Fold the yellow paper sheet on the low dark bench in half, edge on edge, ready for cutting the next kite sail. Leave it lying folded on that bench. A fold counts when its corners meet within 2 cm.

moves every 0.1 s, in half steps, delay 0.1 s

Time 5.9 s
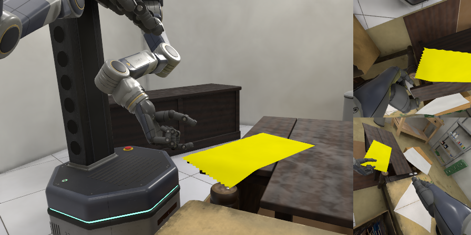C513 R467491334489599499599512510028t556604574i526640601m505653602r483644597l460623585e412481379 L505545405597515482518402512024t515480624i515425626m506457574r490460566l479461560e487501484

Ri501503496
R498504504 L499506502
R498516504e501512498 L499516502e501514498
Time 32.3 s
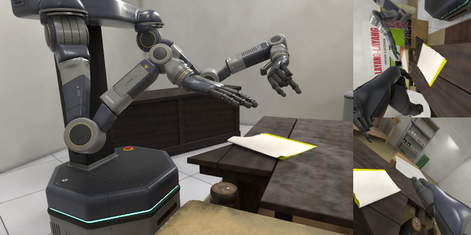C513 R526541427524596487584473453030t556604574i527643596m505653602r482645598l460623585e435548421 L594533475540571442582500557047t515496625i515411626m506456574r490460566l479461560e531525535

hold
hold
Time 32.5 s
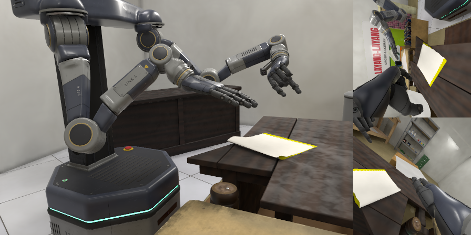C513 R526541427524596487584473453030t556604574i527643596m505653602r482645598l460623585e435548421 L594533475540571442582500557047t515496625i515411626m506456574r490460566l479461560e531525535

hold
hold
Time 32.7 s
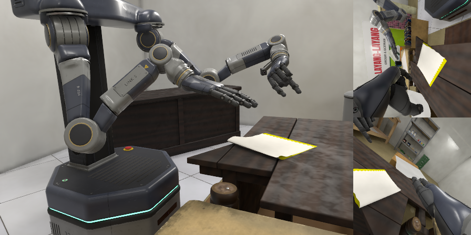C513 R526541427524596487584473453030t556604574i527643596m505653602r482645598l460623585e435548421 L594533475540571442582500557047t515496625i515411626m506456574r490460566l479461560e531525535

hold
hold
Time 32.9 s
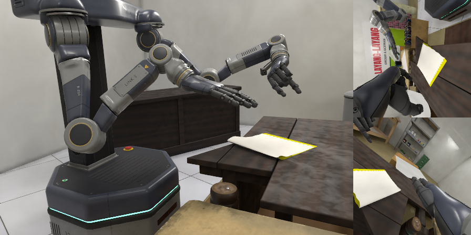C513 R526541427524596487584473453030t556604574i527643596m505653602r482645598l460623585e435548421 L594533475540571442582500557047t515496625i515411626m506456574r490460566l479461560e531525535

done
